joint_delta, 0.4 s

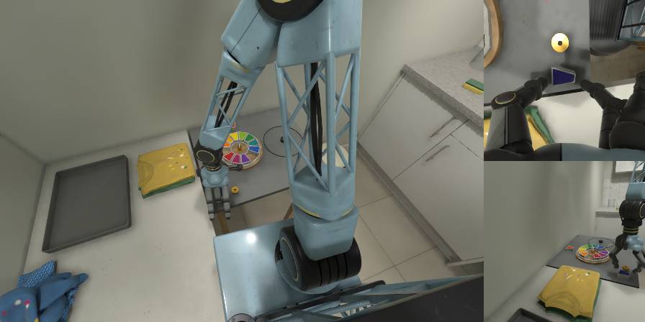R joints -1 26 31 142 -36 21 -110, 402 192 57, -3 0 -100, -99 12 3, 60, tips 0 -43 176, 30 125 157, 0 40 178, -30 122 159. Torso joints 505. Camera 10 187 824, 55 -13 -83, -23 -97 0

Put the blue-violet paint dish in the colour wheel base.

R493506492500493493506501t500500500i500500500m500500500r500503497
